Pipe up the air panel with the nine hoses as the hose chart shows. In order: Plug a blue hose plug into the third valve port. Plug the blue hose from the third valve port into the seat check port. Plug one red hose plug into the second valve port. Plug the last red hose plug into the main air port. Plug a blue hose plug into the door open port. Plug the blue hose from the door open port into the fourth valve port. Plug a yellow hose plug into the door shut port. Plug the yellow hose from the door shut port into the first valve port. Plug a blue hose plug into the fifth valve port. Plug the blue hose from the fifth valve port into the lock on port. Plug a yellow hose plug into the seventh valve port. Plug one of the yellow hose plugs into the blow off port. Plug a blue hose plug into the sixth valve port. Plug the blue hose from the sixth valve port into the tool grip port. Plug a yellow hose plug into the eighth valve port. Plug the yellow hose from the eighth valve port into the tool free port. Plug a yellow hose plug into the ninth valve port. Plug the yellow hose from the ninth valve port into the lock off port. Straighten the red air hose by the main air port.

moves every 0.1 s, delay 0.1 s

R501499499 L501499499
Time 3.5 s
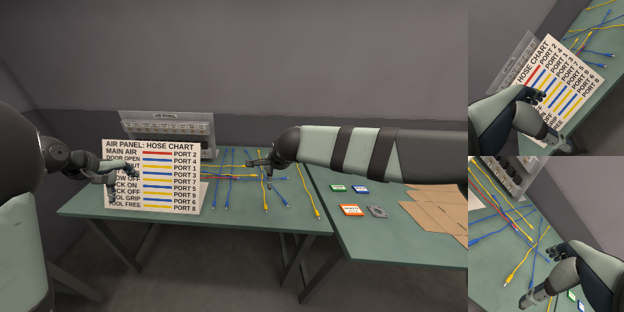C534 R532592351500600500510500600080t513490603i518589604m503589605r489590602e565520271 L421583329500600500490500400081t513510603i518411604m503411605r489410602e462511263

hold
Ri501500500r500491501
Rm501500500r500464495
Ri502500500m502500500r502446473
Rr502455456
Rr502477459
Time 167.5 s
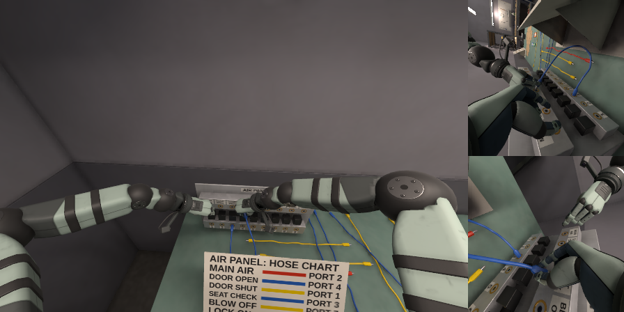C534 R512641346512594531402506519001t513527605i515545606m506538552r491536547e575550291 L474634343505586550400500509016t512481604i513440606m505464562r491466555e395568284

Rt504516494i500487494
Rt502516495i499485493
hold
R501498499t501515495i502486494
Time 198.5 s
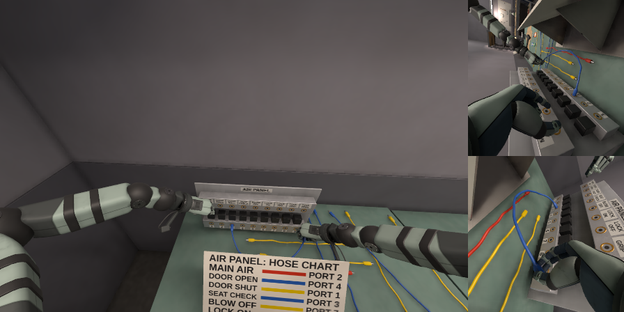C534 R576666335513596526410500543008t513528604i520550605m505549605r491536547e612566272 L474633343505587550400500509016t512481604i513440606m505464562r491466555e394568284

R486487501500492499500
R484485501500492499500
R480484502500493499500
R477482502500493499500
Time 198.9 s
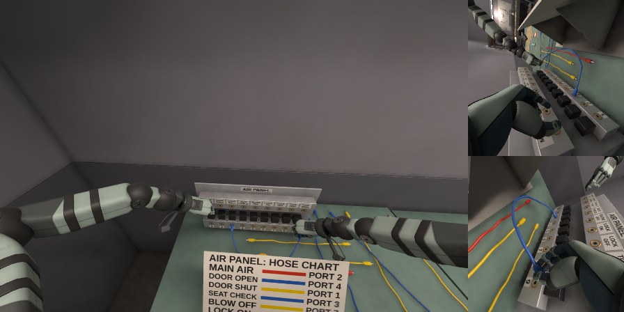C534 R570660336511595528405502532008t513528604i520550605m505549605r491536547e610562274 L474633343505586550400500509016t512481604i513440606m505464562r491466555e394568284

R475481503500493499500e491489508
R473481503500493499500
R473481503500493499500
R472482503500492499500
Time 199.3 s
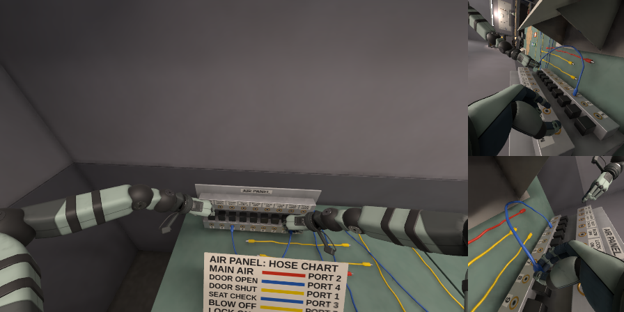C534 R559655338510595529403503522008t513528604i520550605m505549605r491536547e606558277 L474635343505587550400500509016t512481604i513440606m505464562r491466555e395569284

R471481504501492499500
R470483503500493499500
R471485503500493500500
R472488502500493500500
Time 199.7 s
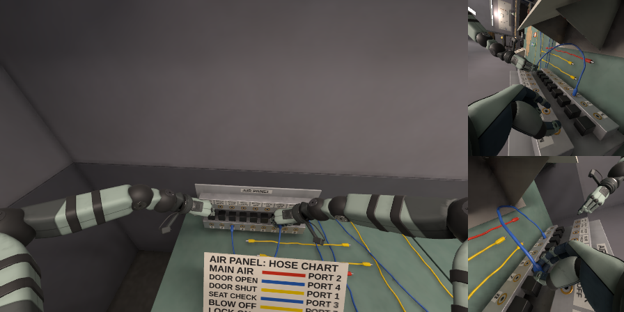C534 R547647339508595530401505511008t513529604i520550605m505549605r491536547e599553280 L474635343505587550400500509016t512481604i513440606m505464562r491466555e395569284

R473490502
R473492503
R473493503t500512496i499494498m500495498
R472493502
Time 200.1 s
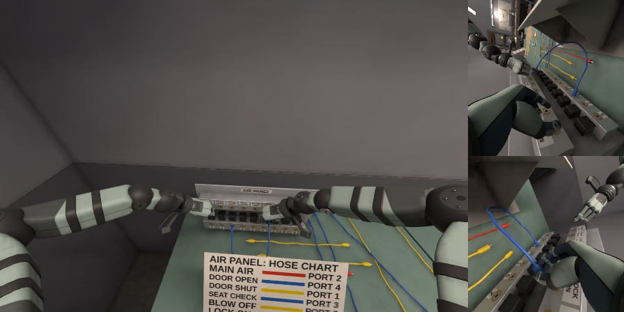C534 R535644341506595530400505506008t513528604i520550605m505549605r491536547e591550284 L474635343505587550400500509016t512481604i513440606m505464562r491466555e395569284

R472493502e483501509
R472494502
R472494502
R472494502
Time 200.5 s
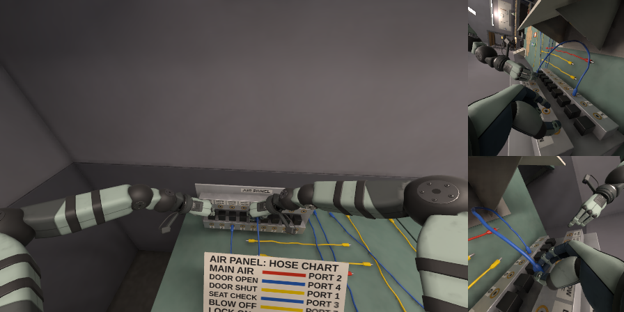C534 R522641342507595530400505506008t512529604i520550605m506549605r491536547e582549288 L474635343505587550400500509016t512481604i513440606m505464562r491466555e395569284

R475496502
R479497502
R485498501
R489498500
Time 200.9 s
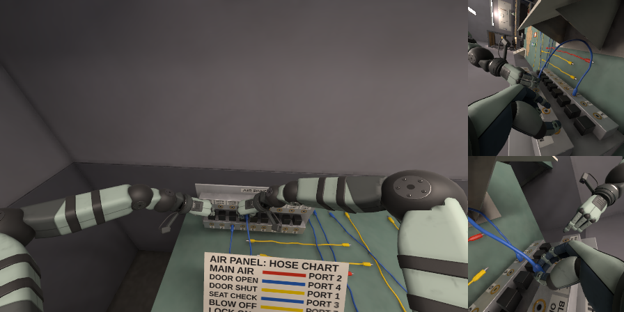C534 R513640343507595530400505506008t512529604i520549605m506549605r491536547e576549291 L474635343505586550400500509016t512481604i513440606m505464562r491466555e395569284

R495498499501499500500
hold
R501499499500500500500
R501500499
